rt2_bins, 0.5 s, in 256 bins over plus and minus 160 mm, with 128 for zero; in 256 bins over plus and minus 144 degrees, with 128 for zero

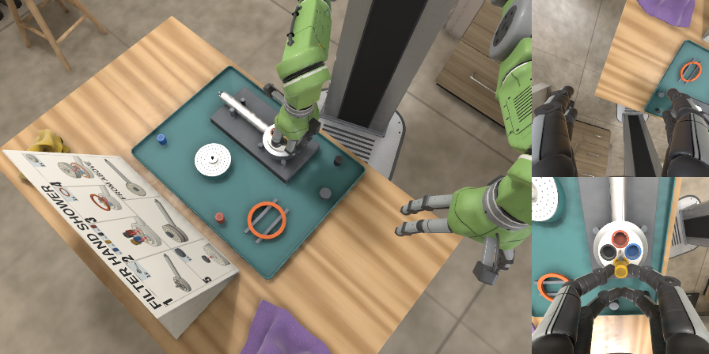R 462 -119 94, 0 0 -100, -93 36 0, 14, tips 18 -13 147, 18 16 147, -18 6 143, -18 -5 143. L 632 189 294, 0 0 -100, 0 -100 0, 126, tips 18 74 147, 18 -74 147, -18 -74 147, -18 74 147. Base. Camera 869 -20 887, -35 -15 -92, -37 93 -1

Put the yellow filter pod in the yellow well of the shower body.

0 127 126 126 128 128 128 255 128 128 128 128 128 128 128 128 128 128 128 128 128 128 128 128 128 128 0 128 128 128 128 128 128 128 128 128 128 128 128 128 128 128
